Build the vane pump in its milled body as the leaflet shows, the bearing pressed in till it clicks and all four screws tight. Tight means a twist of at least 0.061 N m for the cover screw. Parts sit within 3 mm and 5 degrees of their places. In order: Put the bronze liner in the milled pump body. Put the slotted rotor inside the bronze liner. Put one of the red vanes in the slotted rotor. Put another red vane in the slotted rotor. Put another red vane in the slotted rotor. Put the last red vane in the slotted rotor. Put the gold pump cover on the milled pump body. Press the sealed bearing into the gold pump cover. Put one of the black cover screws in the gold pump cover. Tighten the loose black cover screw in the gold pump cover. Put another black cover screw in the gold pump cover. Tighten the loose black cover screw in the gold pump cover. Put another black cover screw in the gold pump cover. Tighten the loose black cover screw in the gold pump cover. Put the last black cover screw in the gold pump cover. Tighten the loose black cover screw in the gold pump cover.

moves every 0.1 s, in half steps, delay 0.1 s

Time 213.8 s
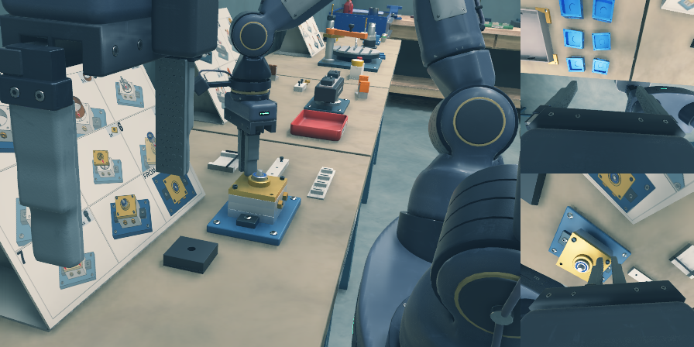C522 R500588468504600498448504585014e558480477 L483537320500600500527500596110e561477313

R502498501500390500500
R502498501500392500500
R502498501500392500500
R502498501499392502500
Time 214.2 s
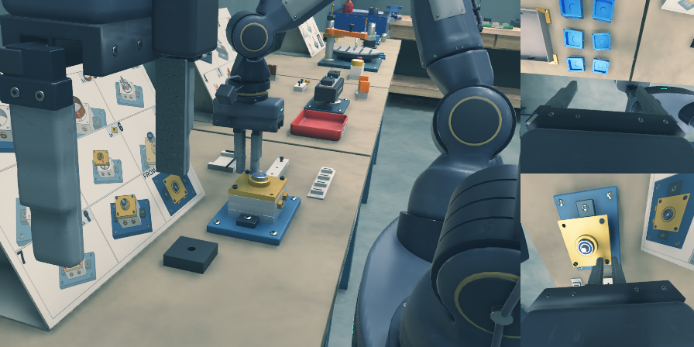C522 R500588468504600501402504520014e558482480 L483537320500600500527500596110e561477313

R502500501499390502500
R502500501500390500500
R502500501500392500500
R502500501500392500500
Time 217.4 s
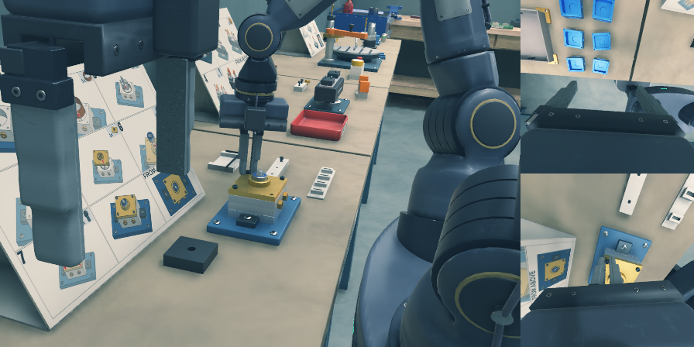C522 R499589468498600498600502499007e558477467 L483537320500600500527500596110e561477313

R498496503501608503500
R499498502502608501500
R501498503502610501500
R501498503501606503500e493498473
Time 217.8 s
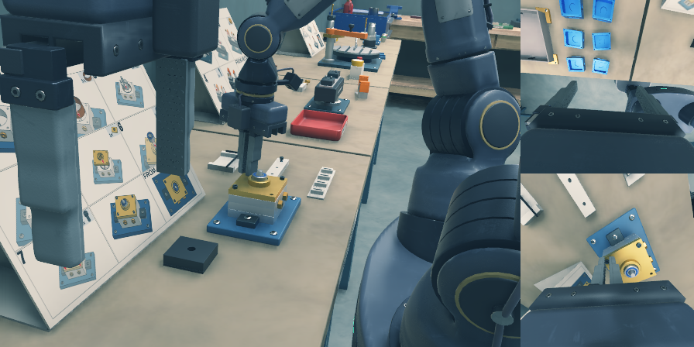C522 R499589468497600502560503420007e556475459 L483537320500600500527500596110e561477313

R503498502502602501514
R503496502500564500508
Re496498484
R502496501502502501500
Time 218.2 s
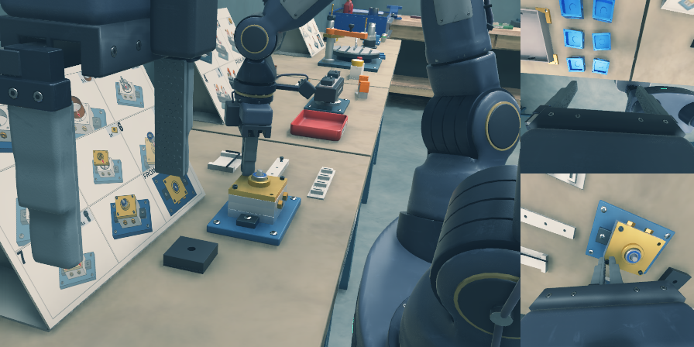C522 R499589468498600503515503401007e555475455 L483537320500600500527500596110e561477313

hold
hold
R502496501500500500500
hold
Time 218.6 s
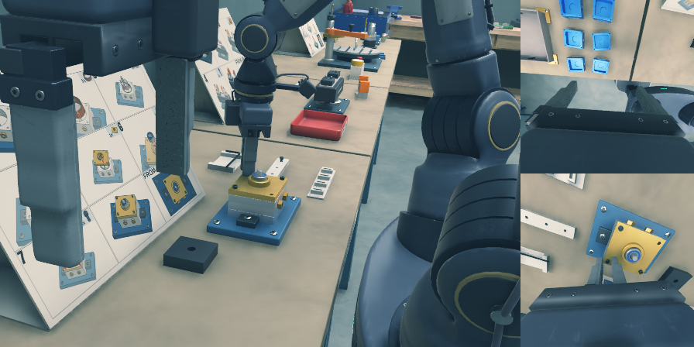C522 R499588468498600503515504401015e555475454 L483537320500600500527500596110e561477313

hold
hold
R502498501500454500500
R503498499500408500500
R503496499500394500500
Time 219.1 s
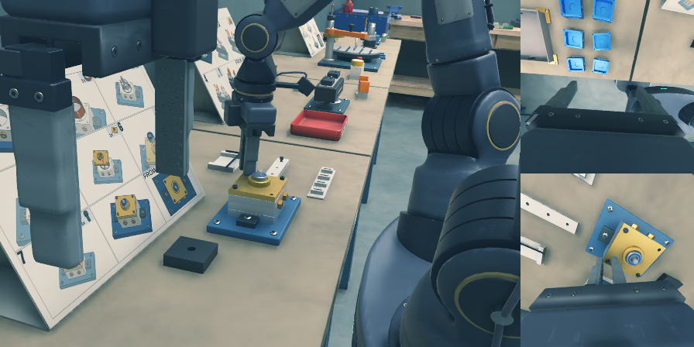C522 R499588468497600503538504408015e555475455 L483537320500600500527500596110e561477313

R501496498500392500500
R500496500500392500500
R502496501499394502500
R504496500500390500500
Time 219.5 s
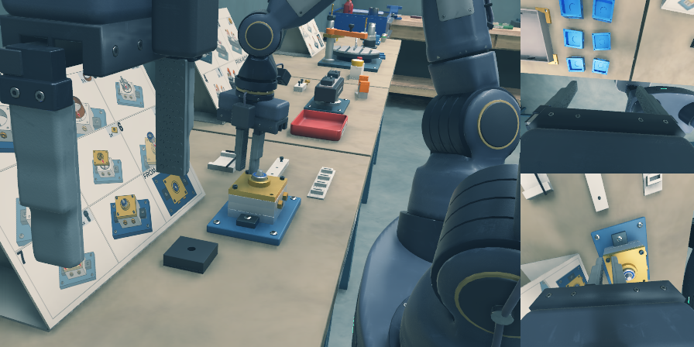C522 R499588468496600500594504466015e558475463 L483537320500600500527500596110e561477313

R505498499500392500500
R504496498498392499500
R503496499500394500500
R502498501500392500500
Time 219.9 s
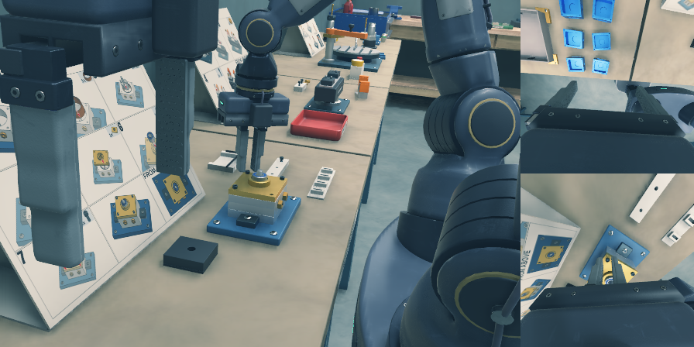C522 R499587468498600497590504544015e560476468 L483537320500600500527500596110e561477313

R502498501500390500500
R503498499500390500500
R503500499500392500500
R503500502500390500500
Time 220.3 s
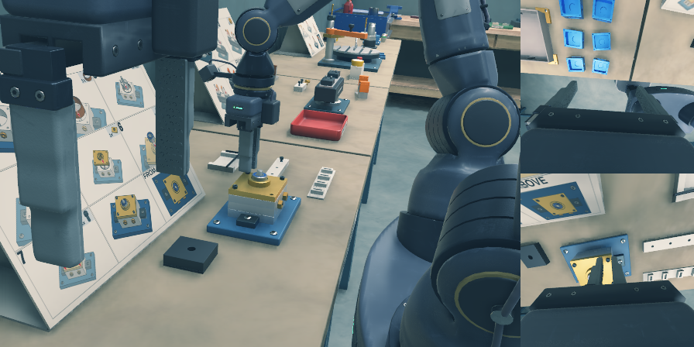C522 R499587467501600496527504596015e559478472 L483537320500600500527500596110e561477313

R503500502500392500500
R503500502500390500500
R502500501500392500500
R503498499500392500500
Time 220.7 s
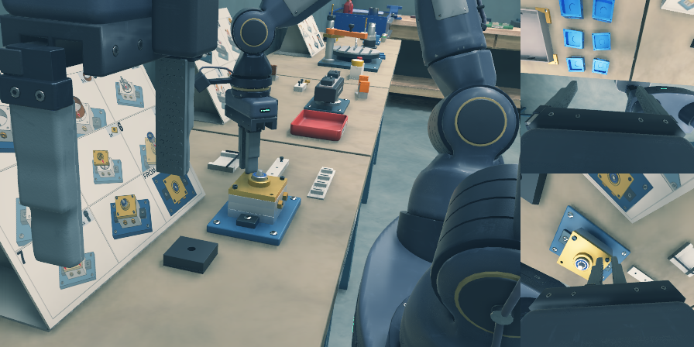C522 R500587468504600498439504579015e558480477 L483537320500600500527500596110e561477313

R504498500500394500500
R503498502500392500500
R502498501500392500500
R502498501500390500500
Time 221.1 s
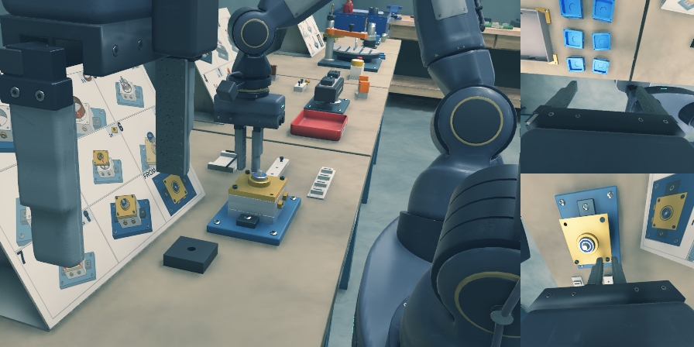C522 R500587468504600501402504519015e559481479 L483537320500600500527500596110e561477313

R502500501500392500485
R500500500500392500500
R500498500499392502500
R501498498499392502500
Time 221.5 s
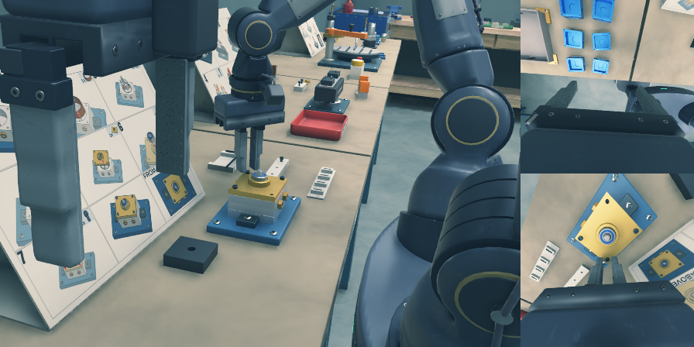C522 R500587468502600504419504441015e559482482 L483537320500600500527500596110e561477313

R503498499500392500500
R502500501500390500500
R500500500500398500500
R500500500500438500500
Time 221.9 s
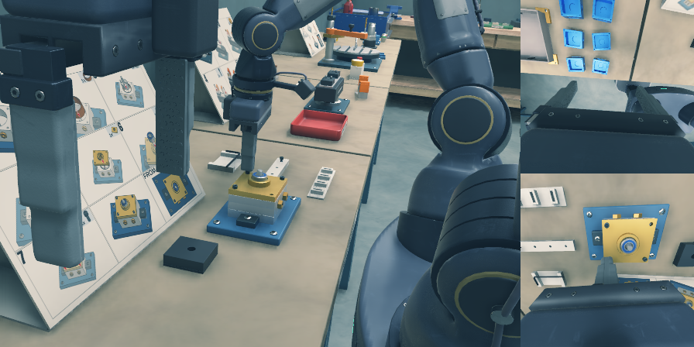C522 R499587468499600504488504401000e561483485 L483537320500600500527500596110e561477313

R503498499500480500500
hold
hold
R502500501
R502506501
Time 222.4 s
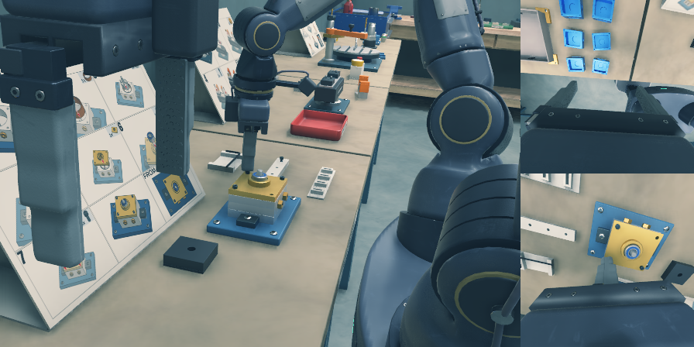C522 R499587468498600504506504400000e562484486 L483537320500600500527500596110e561477313

R502510501
R503514499
R503518499500506500500
R502522501498538499500
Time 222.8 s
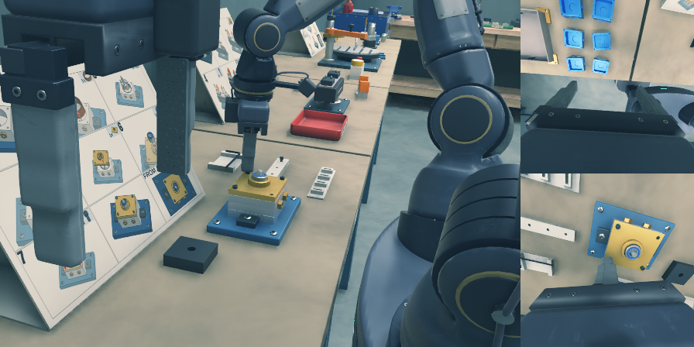C522 R499587468498600504506504400000e561484486 L483537320500600500527500596110e561477313

R503524499498572499500
R503526499500588500500
R503526499500592500500
R503526499498592499500
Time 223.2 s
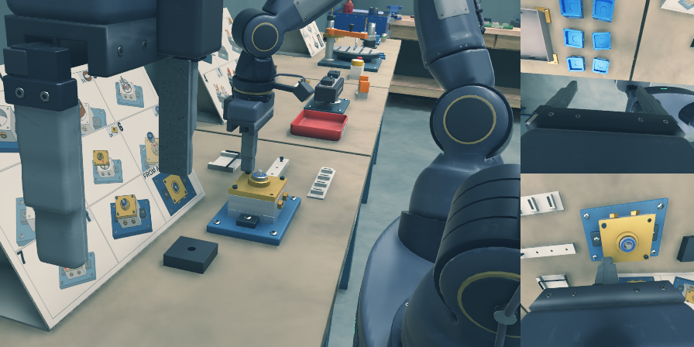C522 R500588469500600505462504407000e560483484 L484537319500600500527500596110e561477313

R503526499498594499500
R501524498500594500500
R501526498500592500500
R500526500500592500500
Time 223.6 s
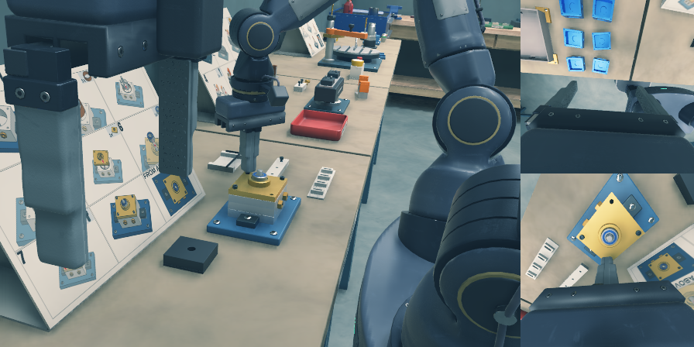C522 R500588468502600504412504453000e559482481 L484537319500600500527500596110e561477313

R500526500498590499500
R498524499498592499500
R498526499500592500500
R498526499500594500500
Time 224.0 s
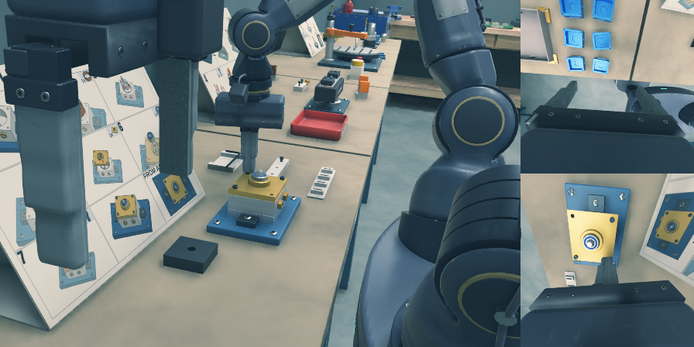C522 R500588468505600501404504528000e558481478 L484537319500600500527500596110e561477313

R498526499500592500500
R497526501500592500500
R497526501500594500500
R497526501500592500500
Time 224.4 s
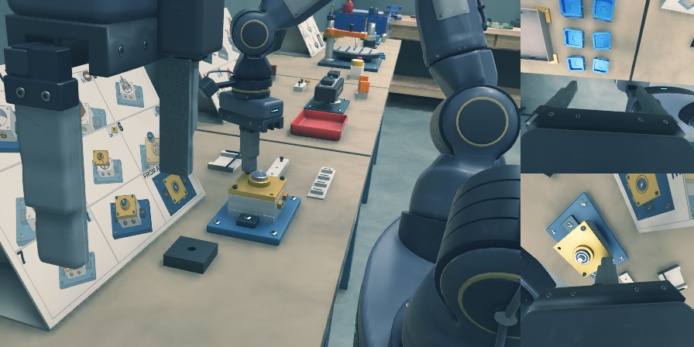C522 R500588468504600498437504577000e558480476 L484537319500600500527500596110e561477313

R497524501500594500500
R496526502500592500500
R498526503500592500500
R498526503500592500500
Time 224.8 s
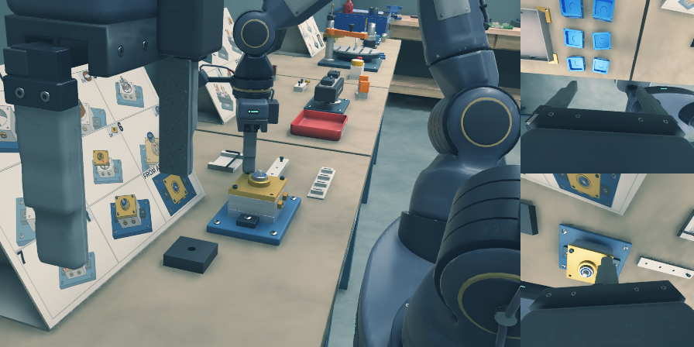C522 R500588467502600496501504600000e558479473 L484537319500600500527500596110e561477313

R498526503500592500500
R498526503500592500500
R498526503500594500500
R500526504500592500500
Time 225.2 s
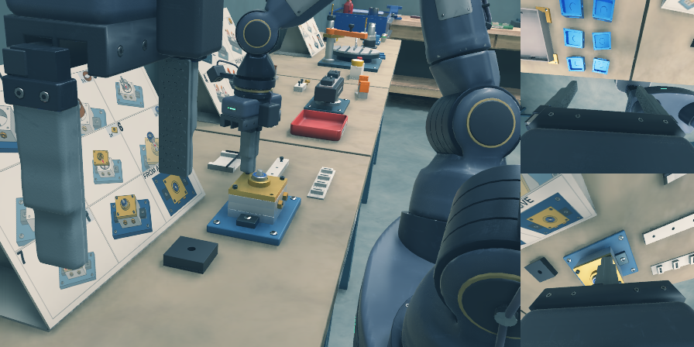C522 R499588467499600496564504576000e558477470 L484537319500600500527500596110e561477313

R500526504500592500500
R500526504500594500500
R501526503498582499500
R499502502500488500500
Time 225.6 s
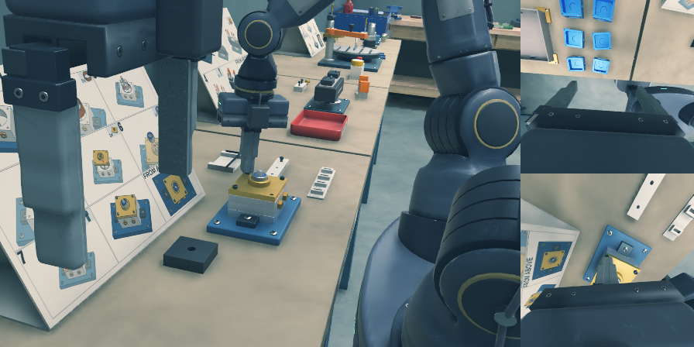C522 R499588468496600498598504518000e558476465 L484537319500600500527500596110e561477313

hold
hold
hold
hold
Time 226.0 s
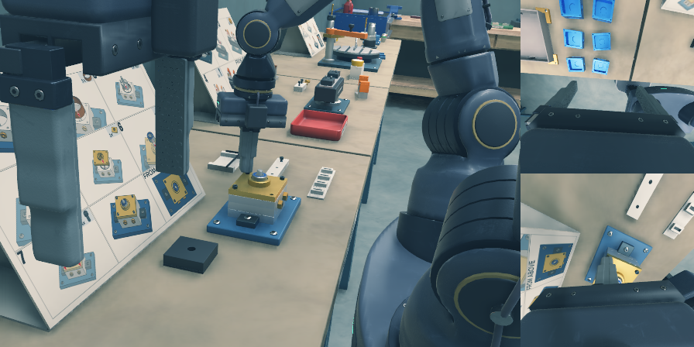C522 R498588468497600498597504523000e558476466 L483537320500600500527500596110e561477313

R503490502500498500500
R504480505500492500500
R505480515500482500500
R511488528500474500514
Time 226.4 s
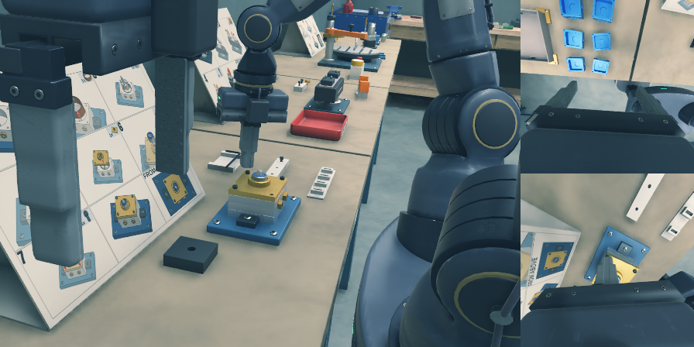C522 R499585469497600498595503530000e561476467 L483537320500600500527500596110e561477313

R516496538500468500507
R518502544502466501508
R518506546502464501500
R518508546502462501500
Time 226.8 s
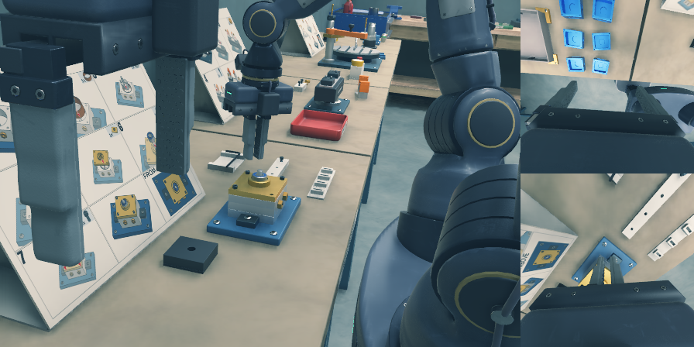C522 R502585478497600498584503553006e563476470 L483537320500600500527500596110e561477313

R517508545503462499503
R517510545501462498504
R516510543500464500500
R518510544502464501500
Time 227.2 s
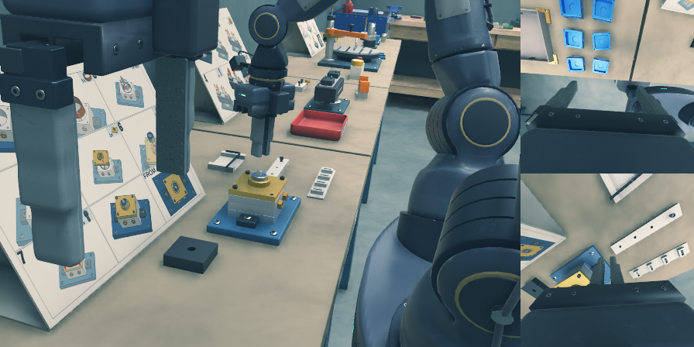C522 R505587488498600498566503575010e564477474 L483537320500600500527500596110e561477313

R519508542502464501500
R520506545501462498503
R520506545503462499500
R520508545502464501500
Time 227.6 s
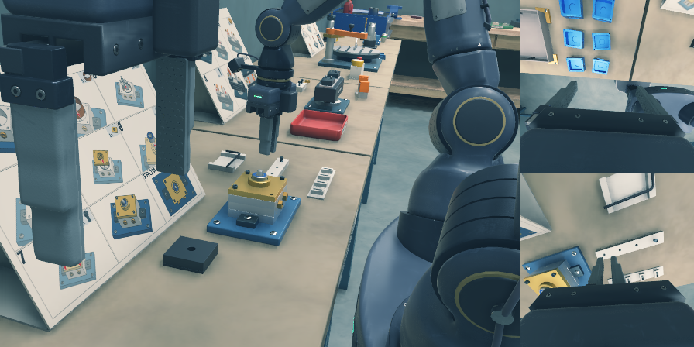C522 R509589498499600498542502591013e565478477 L483537320500600500527500596110e561477313

R518508544500464500500
R518508544501462498504
R517506545503464499500
R517506545502464501500
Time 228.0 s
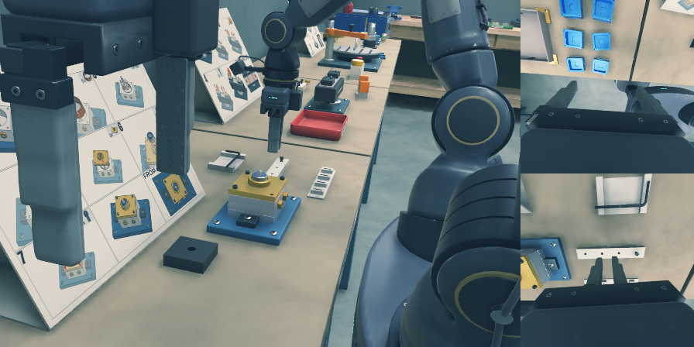C522 R513591508500600499515501599017e565480481 L483537320500600500527500596110e561477313

R515506544502464501500
R515508544502464501503
R516510543502464501500
R516514535502466501500
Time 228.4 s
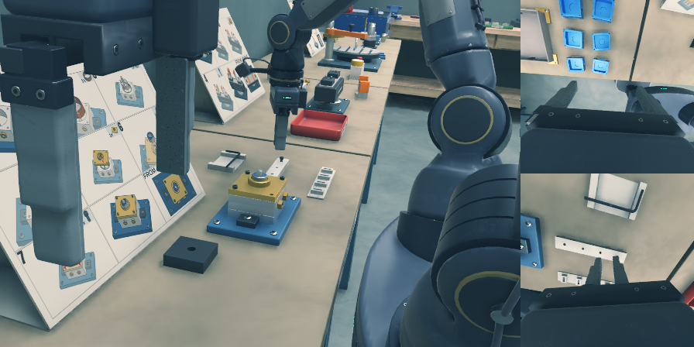C522 R515592517500600499491501600020e565482484 L483537320500600500527500596110e561477313

R511520523501476498500
R508522510501488498500
R504512500502494501500
hold
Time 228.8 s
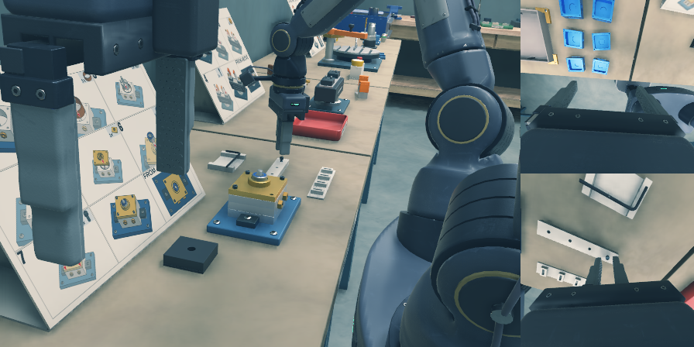C522 R517597521500600500475500597020e563484487 L483537320500600500527500596110e561477313

R501498498500500500500
hold
hold
R504506500
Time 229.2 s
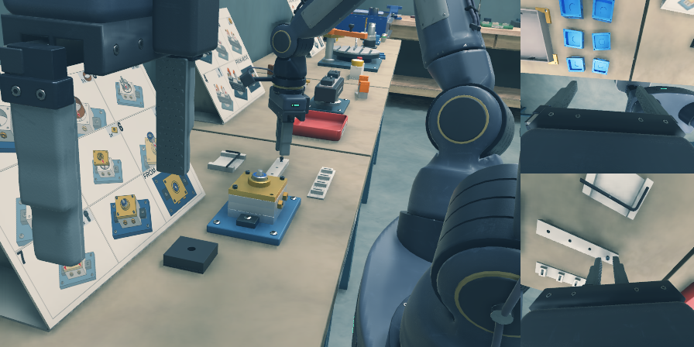C522 R517597521500600500475500597020e563484487 L483537320500600500527500596110e561477313

R503514502
R502516501
R500512500
R501508498
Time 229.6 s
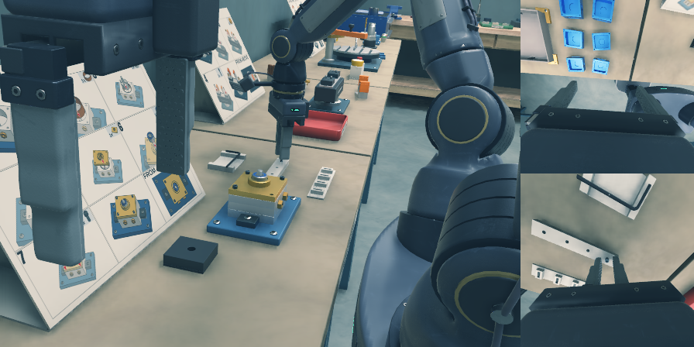C522 R517600521500600500475500597020e561485488 L483537320500600500527500596110e561477313

R503504499
hold
hold
R501498498500500500480
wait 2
